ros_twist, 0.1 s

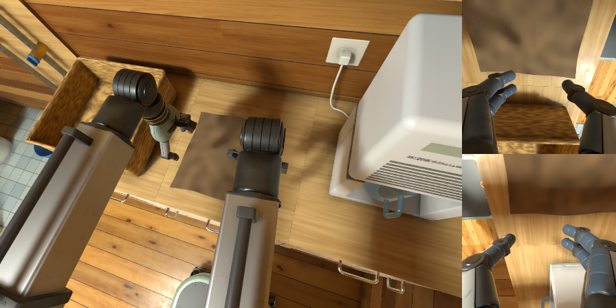R 648 -100 119, 0 -1 -100, 100 0 0, 71, tips 0 -45 146, 12 43 147, -12 43 147. L 689 154 127, 0 0 -100, -100 0 0, 70, tips 0 44 146, 12 -43 147, -12 -43 147. Camera 494 -148 705, 31 24 -92, 29 -94 -15

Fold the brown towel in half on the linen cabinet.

right_twist: {linear: {x: 0.132, y: 0.105, z: -0.158}, angular: {x: 0.00, y: 0.00, z: 0.00}}
right_gripper: {position: 0.071}
right_thumb: {thumb_x: 0.000, thumb_y: 0.000, thumb_z: 0.000}
right_index: {index_x: 0.000, index_y: 0.000, index_z: 0.000}
right_middle: {middle_x: 0.000, middle_y: 0.000, middle_z: 0.000}
left_twist: {linear: {x: 0.062, y: -0.002, z: -0.172}, angular: {x: 0.00, y: 0.00, z: 0.00}}
left_gripper: {position: 0.071}
left_thumb: {thumb_x: 0.000, thumb_y: 0.000, thumb_z: 0.000}
left_index: {index_x: 0.000, index_y: 0.000, index_z: 0.000}
left_middle: {middle_x: 0.000, middle_y: 0.000, middle_z: 0.000}
